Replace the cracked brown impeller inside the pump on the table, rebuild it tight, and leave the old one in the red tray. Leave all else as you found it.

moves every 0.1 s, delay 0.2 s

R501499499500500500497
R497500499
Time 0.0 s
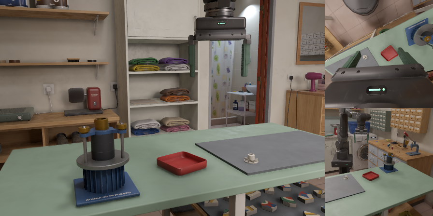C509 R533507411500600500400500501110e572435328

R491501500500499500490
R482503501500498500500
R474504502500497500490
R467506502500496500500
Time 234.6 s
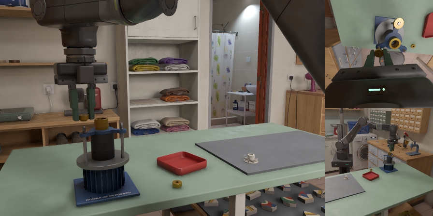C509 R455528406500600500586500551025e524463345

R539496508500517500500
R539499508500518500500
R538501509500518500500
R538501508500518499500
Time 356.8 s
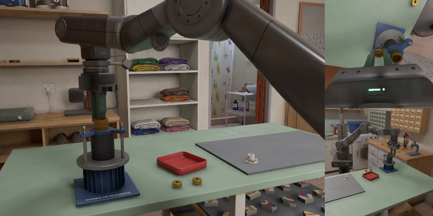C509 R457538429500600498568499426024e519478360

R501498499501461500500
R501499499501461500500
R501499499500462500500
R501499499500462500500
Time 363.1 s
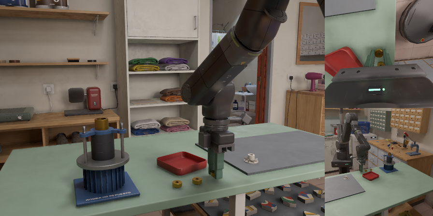C509 R536577427500600499531499405024e555455362

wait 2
R501500499
R501501498
R501502499
R501502499
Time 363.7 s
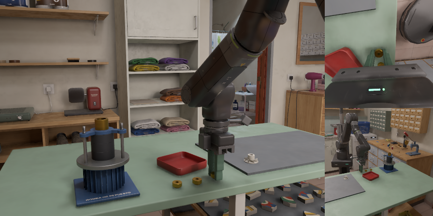C509 R536577427500600499532499405024e554455363

R501503500
R501503499
R501502499
R501499499
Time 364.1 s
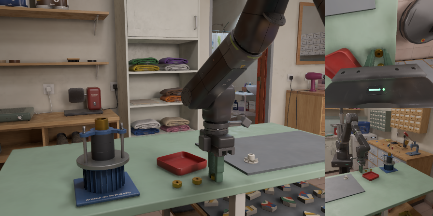C509 R536579427500600499532499405024e554456364

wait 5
R501499499500500500514
hold
hold
hold
hold
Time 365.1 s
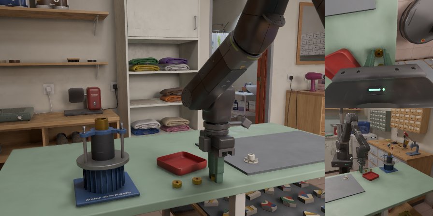C509 R536579427500600499532499405024e554456364

hold
hold
R501494499
R501488499
R501479499
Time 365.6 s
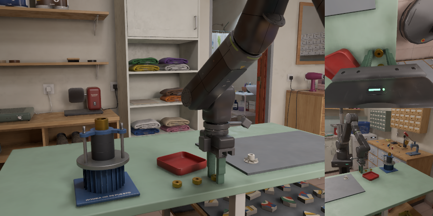C509 R536579427500600499532499405038e554455363

R501472499501501500500
R501465499501505500500
R500459499500510500500
R500457500500514501500
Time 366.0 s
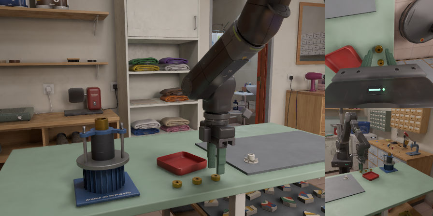C509 R536571427500600500531500405038e556452359

R501458500500517501500
R501457499499518500500
R500456499499518500505
R496457498500518500500
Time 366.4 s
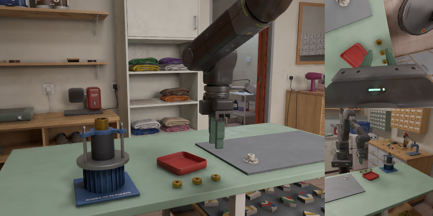C509 R536552427499600500511500401038e561446351

R491460496500518500503
R483463495500518500500
R475467495500518500500
R468475494500518500500
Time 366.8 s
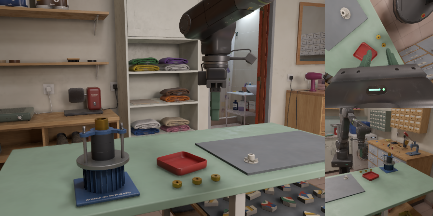C509 R533531427499600500479500402043e564442344

R464485494500518500500
R461492494500518500500
R459496494500518500504
R459498494500518501500
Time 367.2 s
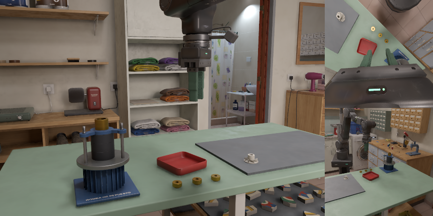C509 R520522425500600501456500410041e560443343

R459499495500518501500
R459500494500518501500
R460500492500518501506
R460499492500518500500
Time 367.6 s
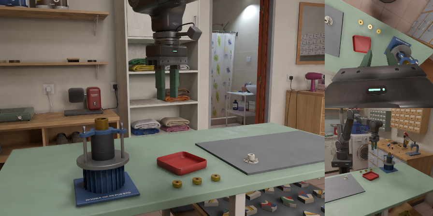C509 R501521422500600501433500426041e550447345

R459499493500518500500
R458499494500518501500
R459498494500517501500
R462501493500512501500
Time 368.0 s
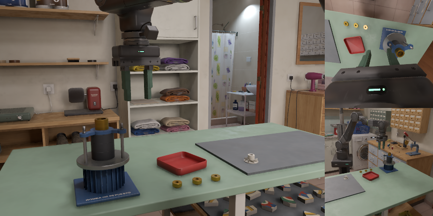C509 R480522419500600500413501451047e537455347

R467505494500507501500
R478511496
R488517498
R496515499
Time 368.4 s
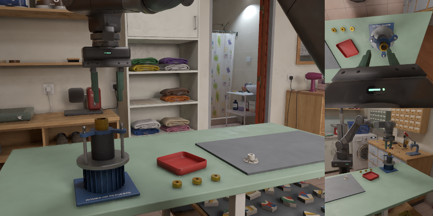C509 R465522417500600500406500466047e529461349

R500510499500500500500
hold
R502500498
hold
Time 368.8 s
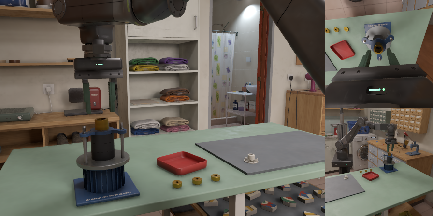C509 R461529417500600500406500466047e526464350

R501499499
R501500499500500500503
R501504499
R502508498
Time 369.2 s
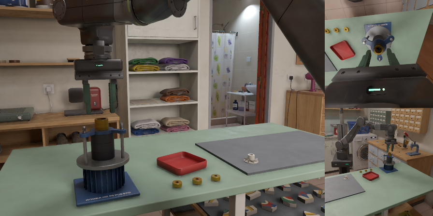C509 R462529417500600500406500466047e526463349

R502511498
R502511499500500500496
R502512499
R502511499
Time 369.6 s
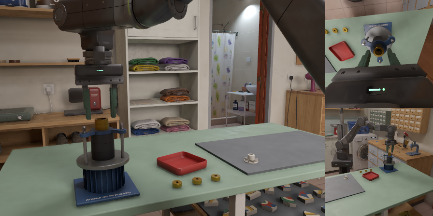C509 R462534416500600500406500466050e526464350

R502507499500500500497
hold
hold
hold
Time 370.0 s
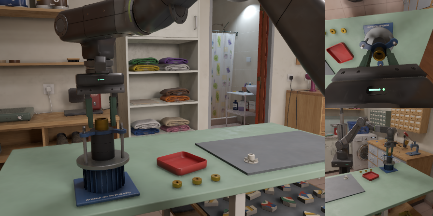C509 R462538416500600500406500466043e525464350

hold
hold
R501499499500500500493
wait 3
R501498499500500501493
hold
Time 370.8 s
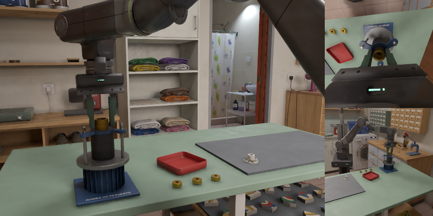C509 R462538416500600500406500466036e525464350

R501499499500500500493
hold
hold
hold
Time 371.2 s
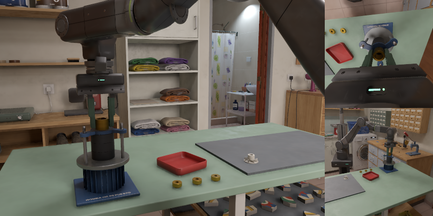C509 R462538416500600500406500466034e526464350

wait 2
R501498499
R501495499
R501493499
R501491499
R501491499
R501491499
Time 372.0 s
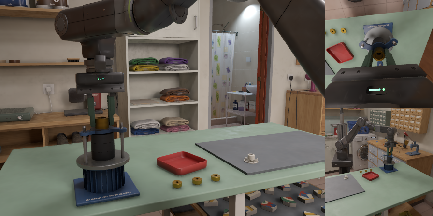C509 R462537416500600500406500466034e526464350

R502492499
R502492499
R501492499
R501492499
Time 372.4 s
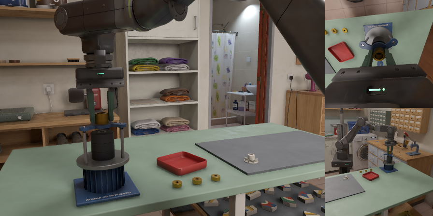C509 R462534416500600500406500466034e526463350

R501493499
R501493499
R501492499
R501492499
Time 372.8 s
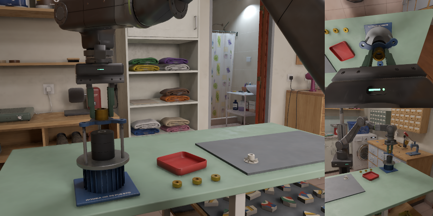C509 R462531417500600500406500466034e526463350

R501493499
R502493499
R502493499
R501492499
